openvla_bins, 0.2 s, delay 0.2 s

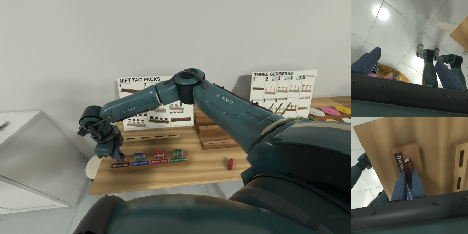R -242 157 489, 0 74 67, -10 -67 73, 11. L -485 222 231, 0 74 67, 88 -32 35, 110. Base. Head -28 42. Camera 533, 0 -74 -67

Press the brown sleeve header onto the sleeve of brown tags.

128 126 127 128 128 128 0 128 128 128 128 128 128 255 128 128 128 128 128
